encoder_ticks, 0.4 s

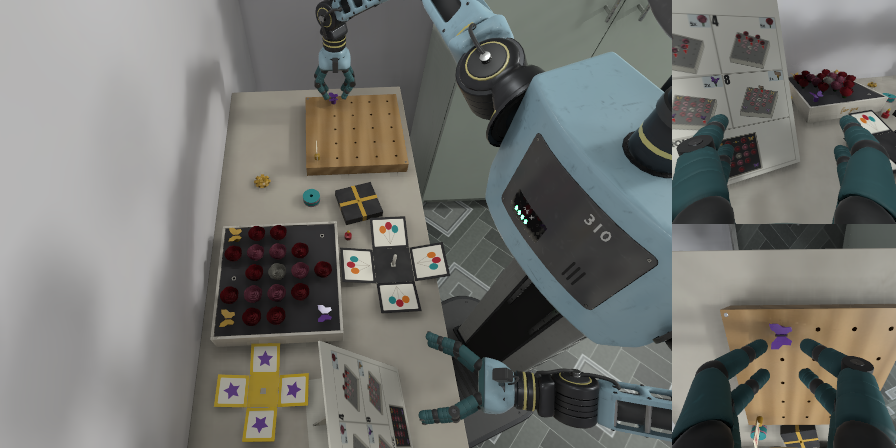R joints 56 106 -111 61 -44 54 -44, 131 -721 851, 3 8 -100, -94 34 0, 33, tips 18 -25 131, 19 25 131, -19 25 131, -19 -24 131. L joints -56 28 -24 131 -144 -5 -130, 275 63 886, 80 -54 -26, -56 -83 0, 112, tips 19 66 131, 19 -66 131, -19 -66 131, -19 66 131. Torso joints 741. Base. Camera 483 142 1642, -20 -49 -85, -92 39 -1
2686,3250,788,2743,1545,2666,1546,33,18,-25,131,19,25,131,-19,25,131,-19,-24,131,1412,2372,1779,3541,412,1988,564,112,19,66,131,19,-66,131,-19,-66,131,-19,66,131,741,0,0,2048

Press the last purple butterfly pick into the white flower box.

2689,3222,751,2724,1574,2641,1535,33,18,-24,131,19,25,131,-19,25,131,-19,-24,131,1412,2372,1778,3540,412,1987,564,112,19,66,131,19,-66,131,-19,-66,131,-19,66,131,741,0,0,2048
